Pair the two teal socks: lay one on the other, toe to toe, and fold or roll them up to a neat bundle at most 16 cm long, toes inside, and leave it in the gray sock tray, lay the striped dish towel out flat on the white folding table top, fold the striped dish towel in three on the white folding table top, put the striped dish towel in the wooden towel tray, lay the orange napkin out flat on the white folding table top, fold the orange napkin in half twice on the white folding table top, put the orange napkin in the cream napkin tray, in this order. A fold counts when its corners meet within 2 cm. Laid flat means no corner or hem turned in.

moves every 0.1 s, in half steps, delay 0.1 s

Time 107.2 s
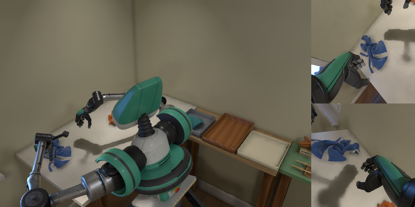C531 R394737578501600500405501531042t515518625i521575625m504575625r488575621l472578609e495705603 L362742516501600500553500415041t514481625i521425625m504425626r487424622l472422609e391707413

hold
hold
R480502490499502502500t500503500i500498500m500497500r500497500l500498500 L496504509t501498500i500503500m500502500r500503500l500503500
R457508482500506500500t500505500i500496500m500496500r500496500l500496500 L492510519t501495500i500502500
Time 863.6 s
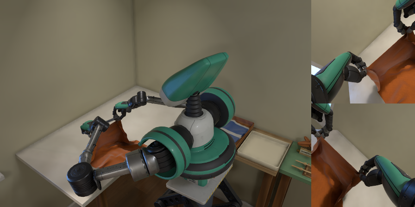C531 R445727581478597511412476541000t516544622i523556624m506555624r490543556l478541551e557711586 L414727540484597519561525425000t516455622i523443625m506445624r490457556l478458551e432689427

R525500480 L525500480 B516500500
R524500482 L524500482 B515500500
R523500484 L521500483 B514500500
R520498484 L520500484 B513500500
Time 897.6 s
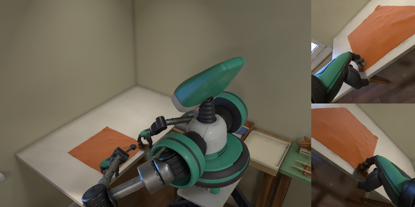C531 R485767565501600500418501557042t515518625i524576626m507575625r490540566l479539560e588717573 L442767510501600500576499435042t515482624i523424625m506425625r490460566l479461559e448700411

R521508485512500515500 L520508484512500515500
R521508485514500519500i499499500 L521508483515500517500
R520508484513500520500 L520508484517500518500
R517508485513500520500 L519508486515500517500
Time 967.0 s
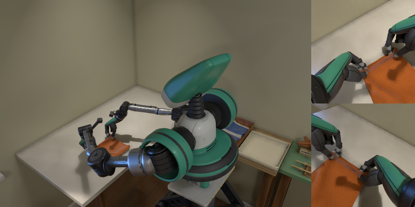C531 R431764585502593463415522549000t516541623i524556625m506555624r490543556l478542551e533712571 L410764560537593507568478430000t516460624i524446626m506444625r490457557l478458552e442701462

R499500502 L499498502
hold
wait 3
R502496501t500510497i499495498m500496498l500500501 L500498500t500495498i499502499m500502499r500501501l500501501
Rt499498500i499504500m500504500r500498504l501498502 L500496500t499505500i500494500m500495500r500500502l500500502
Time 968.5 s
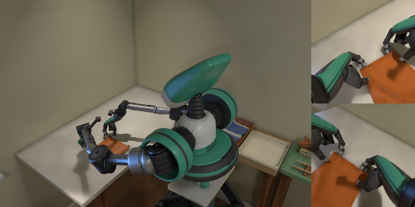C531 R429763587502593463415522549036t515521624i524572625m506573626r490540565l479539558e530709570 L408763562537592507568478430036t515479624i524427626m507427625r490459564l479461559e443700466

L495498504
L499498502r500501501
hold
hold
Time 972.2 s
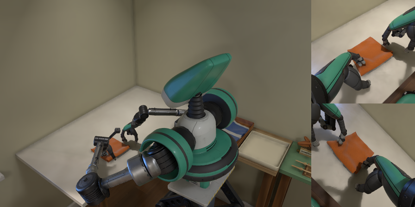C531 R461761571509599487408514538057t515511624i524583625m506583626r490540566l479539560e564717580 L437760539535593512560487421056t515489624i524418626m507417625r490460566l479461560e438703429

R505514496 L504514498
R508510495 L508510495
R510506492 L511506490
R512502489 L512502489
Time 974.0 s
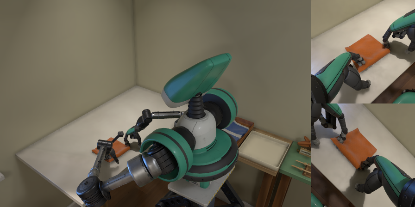C531 R466765567509599487408514538057t515511624i524583625m506583626r490540566l479539560e569719579 L441763535535593512560487421056t515489624i524418626m507417625r490460566l479461560e439705426

R507500497
hold
R502498497
hold
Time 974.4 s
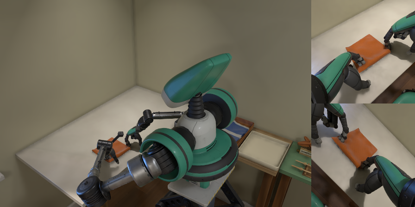C531 R467766567509599487408514538057t515511624i524583625m506583626r490540566l479539560e570719579 L441763536535593512560487421056t515489624i524418626m507417625r490460566l479461560e439705426

hold
hold
L500488500
L501476498
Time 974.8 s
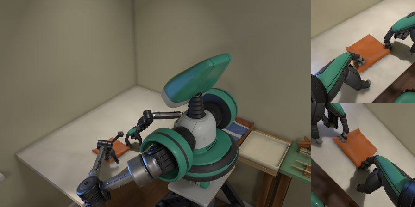C531 R468765566510599487408514538057t515511624i524583625m506583626r490540566l479539560e570719579 L441763535535593512560487421056t515489624i524418626m507417625r490460566l479461560e439705426

L500472500501502498500
R500500500501500498500 L500474504499506497500
L499480516499510497500
R498498499504498498500 L498486529500512496500
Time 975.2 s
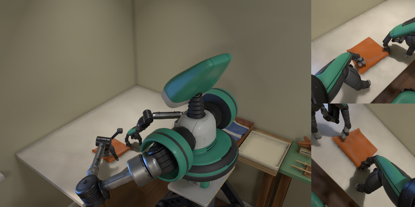C531 R467765566510599487409514538057t515511624i524583625m506583626r490540566l479539560e569719579 L441758536537592511558486420056t515489624i524418626m507417625r490460566l479461560e438703426

L497488541500514496500
R498500499504500498500 L498490547500514496500
R498500499504500498500 L499492549500514496500
L497496548499514497500e500496555
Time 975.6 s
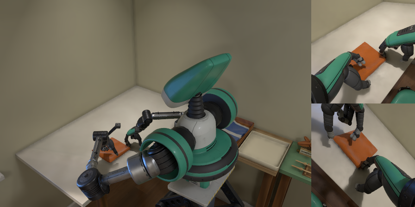C531 R467765566512599490409515538057t515511624i524583625m506583626r490540566l479539560e568719579 L440755545541591507549485414056t515489624i524418626m507417625r490460566l479461560e437703434

R498500499503500499500 L498498547499512497500
R501500498503500499500 L502500544499510497500
R501500498503500499500 L505500544499510497500
L504502545499510497500
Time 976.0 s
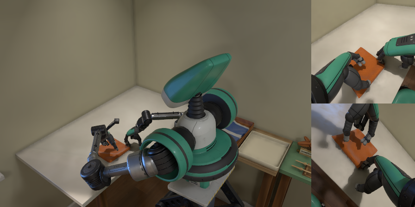C531 R467765566512599492409514538057t515511624i524583625m506583626r490540566l479539560e567719579 L440755556544590502539482410056t515489624i524418626m507417625r490460566l479461560e439703449

R498500499501500498500 L506506547501508498500
L507508545501508498500
R500500500503500499500 L504508538499508497500
R500500500503500499500 L503510533499508497500
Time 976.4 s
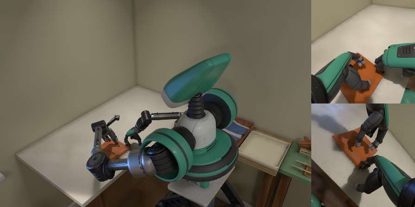C531 R467765566513599493409515538057t515511624i524583625m506583626r490540566l479539560e567719579 L442757565546589499533482407056t515489624i524418626m507417625r490460566l479461560e442703458

L502514523500506500500
R501500498501500498500 L500516514500504500500
L502516508
L501516506
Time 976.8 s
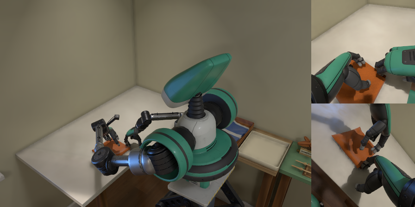C531 R467765566514599494409515538057t515511624i524583625m506583626r490540566l479539560e566719579 L442760569547588496529481406056t515489624i524418626m507417625r490460566l479461560e446704467

R500500500 L499512502
hold
hold
hold
hold
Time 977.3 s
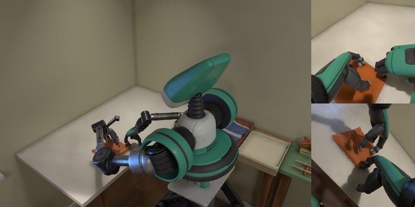C531 R467766566514599494409515538057t515511624i524583625m506583626r490540566l479539560e566719579 L442762570547588496529481406056t515489624i524418626m507417625r490460566l479461560e446704468

hold
R500502500
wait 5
Ri501501501 L501504498
L501508498
L500510500
Ri500501500 L499508502
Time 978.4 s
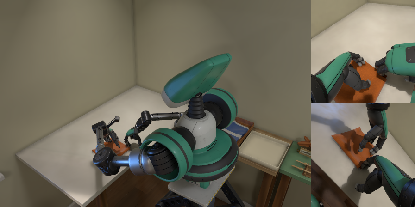C531 R467765566513599494409514538057t515510624i524582626m506583626r490540566l479539560e566719579 L442763569547588496529481406056t515489624i524418626m507417625r490460566l479461560e446705467

hold
L499500502
Ri500502500 L496500502
L495500504
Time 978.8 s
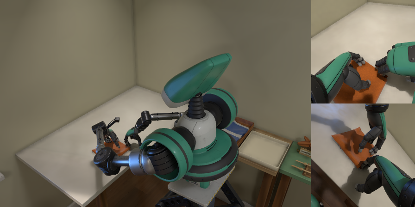C531 R467765566513599495409514538057t515510624i524582626m506583626r490540566l479539560e566719579 L441764570547588496529481406056t515489624i524418626m507418625r490460566l479461560e447705468

L494500506
L494500506
L492500505m499499501
Ri500502499 L492500505
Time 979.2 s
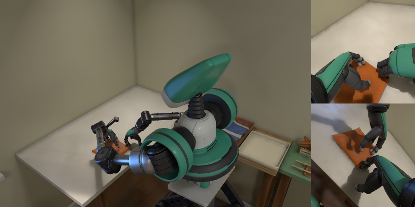C531 R467765566513599494409514538057t515510624i524583626m506583626r490540566l479539560e566719579 L440764571547588496529481406056t515489624i524418626m507418625r490460566l479461560e448705470

L494500506
Lm500498500
L498500503
hold
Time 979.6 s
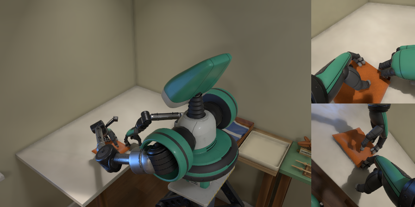C531 R467766566514599494409515538058t515510624i524583625m506583626r490540566l479539560e566719579 L439764572547588496529481406056t515489624i524418626m506418625r490460566l479461560e448704471

hold
R500502500i501501501 Lm500498500
hold
Ri501501501
L500502500
Ri500501500
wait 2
R500490500t500505500i500495500m500495500 L500490500t500495500i500505500m500504500
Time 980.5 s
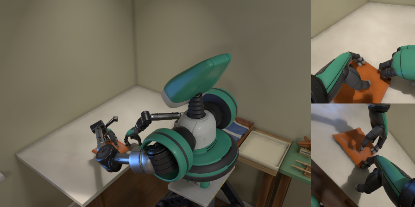C531 R467766566513599495409514538057t515510624i524583625m506583626r490540566l479539560e566719579 L439764572547588496529481406057t515489624i524418626m506417625r490460566l479461560e449704472

R502476501 L500476500m500505500
R502468501t500505500m500495500 L498468499t500495500i500505500
R500468500499500502500t500504500i500496500m500496500 L499466494501496503500t500496500i500504500m500505500e480484483
R496472502495500504500t500502500i500498500m500498500 L497470486501492506500i500502500m500501500
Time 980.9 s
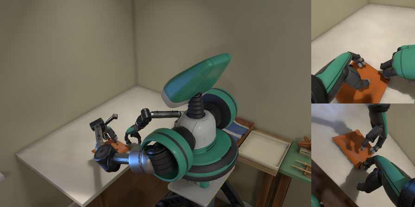C531 R467761566513599494409515538048t515515624i524578625m506578626r490540566l479539560e566718579 L439759572546588497529481406047t515484624i524423626m506422625r490460566l479461560e447703471

R490478505491500506500t500507499i500496499m500496499r500500498l500500499 L492476476503488507500t501492499i499505499m500504499r500500498l500500498
R485486509491502506500t500499500i500499500m500499500r499500500l500499500 L485480464502484508500t500501500i500501500m500501500r501500500l501500500
R481488511493502507500t500505499i500497499m500497499r500500499l500500499 L482484455502484508500t500495500i500503500m500504500r500500499l500500499
R477490509493502507500t500499500i500500501m500501500r500500501l500500501 L479486451503486507500t500502501i500498501m500500501r500500501l500500501
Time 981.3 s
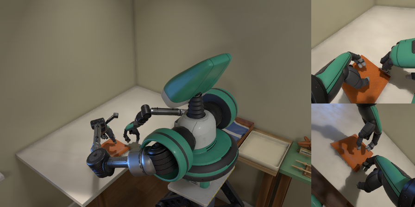C531 R464757568509599489409513538041t515519624i524575625m506574625r490540565l478539559e566717580 L437754566541591502540485410040t515480624i524426625m506425625r490460565l479461559e441701461

R476492511491502506500 L478490450502486508500i500499500
R474494514490502508500t500498501 L480494454502486508500
R472494513492502509500 L482498458502486508500
R469494511492504509500 L480500461501486510500
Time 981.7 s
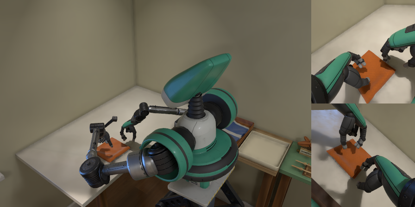C531 R459755570504598482408511539041t515519624i524575626m506575625r490540566l478539560e564717580 L432752556534593509550489414041t515481625i524425625m506425625r490460566l479461560e437700447

R465494513493504510500 L479502463499486509500
R465496513495504508500 L481504466499488509500
R467496510493504507500 L484504470500488507500e495492471
R474496507494504506500 L486504477501490506500
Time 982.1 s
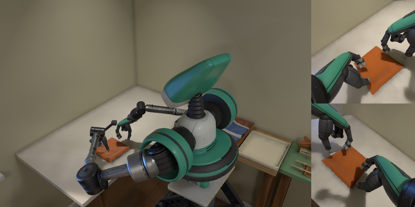C531 R450754573497597476409507541042t515518625i524575626m506575625r490540566l478539560e559718578 L427753547526596512561494421041t515481625i524425625m506425625r490460566l479461560e436700437

R481498507497502505500 L489504483500494504500
R490500505
L499500497
hold
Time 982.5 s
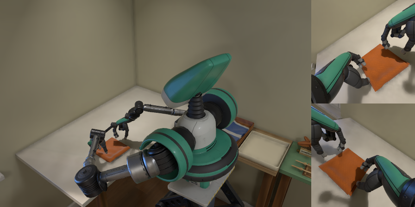C531 R447754573494597474409506542042t515518625i524575626m506575625r490540566l478539560e557718578 L425754545524596513563495422041t515481625i524425625m506425625r490460566l479461560e436699435

hold
B499500500
B490500500
B476499500
B466498499
L510490492 B466498499
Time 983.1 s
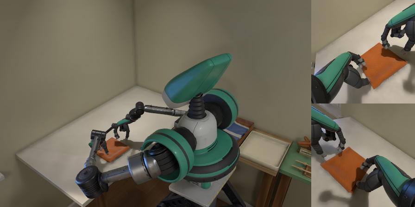C531 R450755571495596474409507542042t515518625i524575626m506575625r490540566l478539560e561718575 L428755543525596512563494422041t515481625i524425625m506425625r490460566l479461560e440699432

B476499500
hold
hold
hold
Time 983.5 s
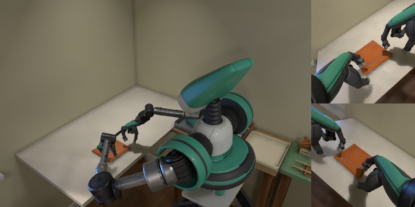C531 R461753564494597475409505542042t515518625i524575626m506575625r490540566l478539560e569718569 L438753536523596513563495422041t515481625i524425625m506425625r490460566l479461560e448699426

hold
hold
hold
hold
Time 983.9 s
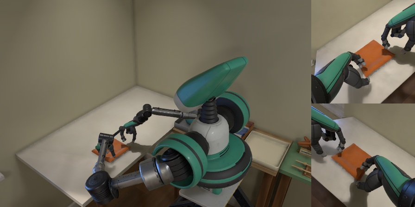C531 R460754565494597475409506542042t515518625i524575626m506575625r490540566l478539560e569718569 L437754536524596513563495422041t515481625i524425625m506425625r490460566l479461560e448699426

hold
hold
hold
hold
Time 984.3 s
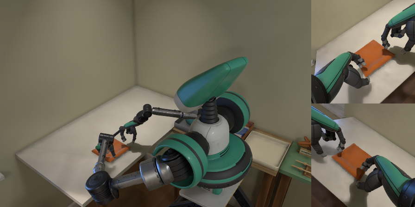C531 R459754565494597475409506542042t515518625i524575626m506575625r490540566l478539560e569718569 L437754537524596513563495422041t515481625i524425625m506425625r490460566l479461560e448699426

hold
hold
hold
hold
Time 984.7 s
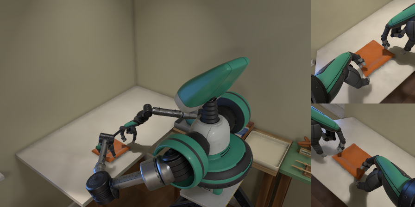C531 R460754565494597475409506542042t515518625i524575626m506575625r490540566l478539560e569718569 L437754536524596513563495422041t515481625i524425625m506425625r490460566l479461560e448699426

hold
R499504494 L500504500
R495512490 L498512499
R493520486501500503500 L497520501502498501500
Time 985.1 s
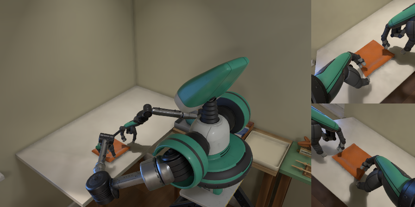C531 R459754565494597475409506542042t515518625i524575626m506575625r490540566l478539560e569718569 L437754536524596513563495422041t515481625i524425625m506425625r490460566l479461560e448699427

R491524485501502503500 L497524501
R494526487502502501500 L500528500
R497526491 L500528500502500501500
R500526496501500503500 L500526500
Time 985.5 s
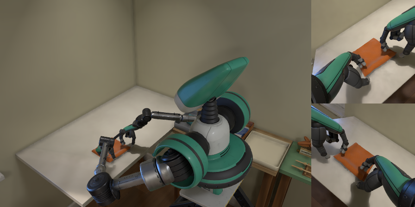C531 R458759562493597475410504543042t515518625i524575626m506575625r490540566l478539560e568721567 L437759537523596514563496423041t515481625i524425625m506425625r490460566l479461560e449702427

R501524498 L502524501
R502518501 L503520499
R500512500 L500512500
L498506499
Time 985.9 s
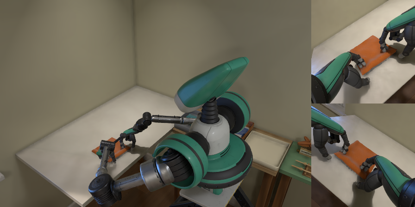C531 R458765561492597475410503543042t515518625i524575626m506575625r490540566l478539560e569722565 L437765537523596514563496423041t515481625i524425625m506425625r490460566l479461560e450704427

hold
hold
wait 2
R500502500 L500500500
L500502500
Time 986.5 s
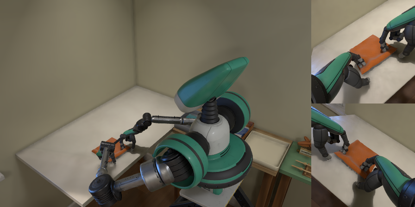C531 R458765561492597475410503543042t515518625i524575626m506575625r490540566l478539560e569722565 L437765537523596514563496423041t515481625i524425625m506425625r490460566l479461560e450704427

R500504500
L500502500
R500504500 L500504500
hold
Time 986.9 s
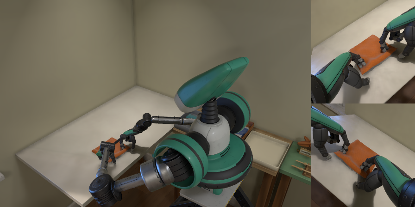C531 R457766561492597476410503543042t515518625i524575626m506575625r490540566l478539560e569723565 L437766537523596515563497423040t515481625i524425625m506426625r490460566l479461560e450704427

Rm501500501 Lm500499500
Rm501501501
hold
Lm500498501
R501502498 L501502498
R506502494 L506502494499500502500
R512504493499500497500m499501501 L513504492
R515504491 L517504489
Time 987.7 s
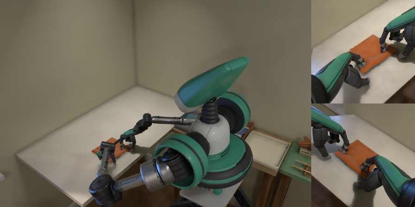C531 R458766561492597476410503543042t515518625i524575626m507575625r490540566l478539560e570723565 L437766536522596515564497423041t515481625i524425625m506424625r490460566l479461560e450704427

R518504488 L519504486
R520504484 L521504485m500501500
R521504483 L523504484
R524504482m500499500 L526504481
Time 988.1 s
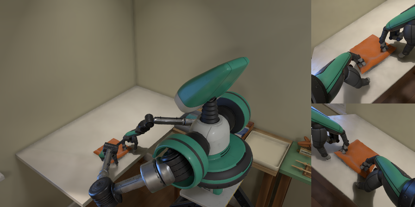C531 R462766558492597476410503543042t515518625i524575626m506576626r490540566l478539560e574724565 L441766533521597515564498423042t515481625i524425625m506423625r490460566l479461560e451705423

R525504483 L527502480m500502501
R526504481 L527502480
R526502481m500499500 L529504481m500502500
R526502481 L529504481
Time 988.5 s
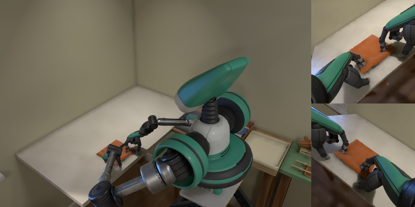C531 R466766555492597476410503543042t515518625i524575626m506576625r490540566l478539560e577724565 L446766530521597515564498423041t515481625i524425625m507424626r490460566l479461560e451705420

R526504481 L529504478
R526504479501502506500m500499500 L529504478502498501500
R526506479506504513500 L529506478508496505500
R527508480510506521500 L530508479516494513500
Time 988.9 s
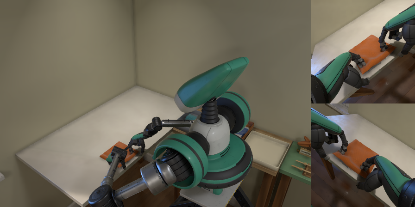C531 R472766551490597477410501543042t515518625i524575626m506576625r490540566l478539560e583725565 L452766526521597516564499423041t515481625i524425625m507425625r490460566l479461560e452706415

R527508477511508526500m500499501 L530508479521492519500
R526508479513510528500 L529508481525492521500
R521506483513508525500m500498500 L527506484526492519500
R517506485510506521500 L522506488521492516500m499500500
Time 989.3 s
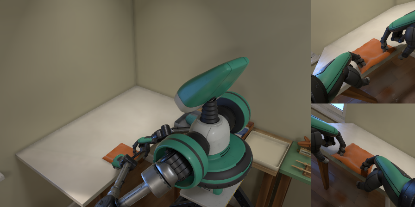C531 R477767547469594487415479548042t515518625i524575626m507576626r490540566l478539560e598729558 L458767522505594533567521429041t515481625i524425625m507425625r490460566l479461560e459713405

R513504487508504517500 L515504491516494513500
R507502493505504510500 L510504495509496508500
R502502497501502506500 L504504498505498503500
R500500500m500501500 Lm501500500
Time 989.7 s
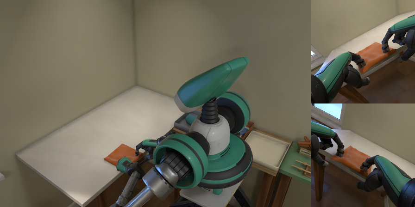C531 R479768545459591493419468549041t515518625i524575626m506574625r490540566l478539560e603731554 L461768520496591542568533434041t515481625i524425625m506425625r490460566l479461560e463716402

hold
R500500500
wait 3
R499500502
R496502502
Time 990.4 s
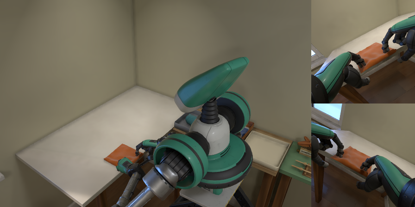C531 R479768545459591493419467549042t515518625i524575626m506575625r490540566l478539560e603731554 L461768520496591542568533434041t515481625i524425625m507425625r490460566l479461560e463716402

R496500502
R495500504 Lm499500500
R494500506
R495500504
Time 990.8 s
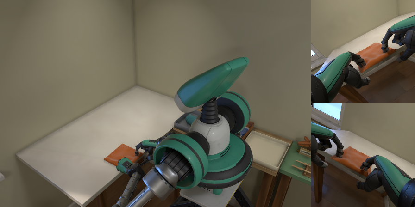C531 R478768546459591493419467549042t515518625i524575626m506575625r490540566l478539560e602731554 L461768520496591542568533434041t515481625i524425625m506425625r490460566l479461560e463716402

R496500502
R496500502
hold
R500500500
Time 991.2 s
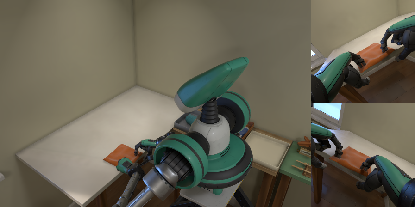C531 R477768546459591493419467549042t515518625i524575626m506575625r490540566l478539560e601731554 L461768520496591542568533434041t515481625i524425625m506425625r490460566l479461560e463716402

Lm501500500
hold
Rm499501500
hold
R500502500 L500502500
R500504500
R500504500 L500504500
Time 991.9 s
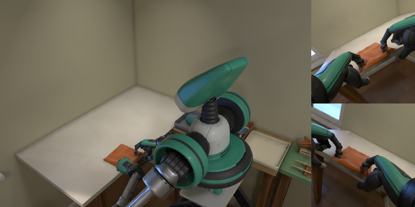C531 R477768546459591493419467549042t515518625i524575626m506575625r490540566l478539560e601731554 L461769520496591542568533434041t515481625i524425625m507425625r490460566l479461560e463716402

Rm501500500
R500504500 Lm499501500
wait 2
Rm500500501
hold
Lm500501501
R500504500m499499501
hold
L500504500
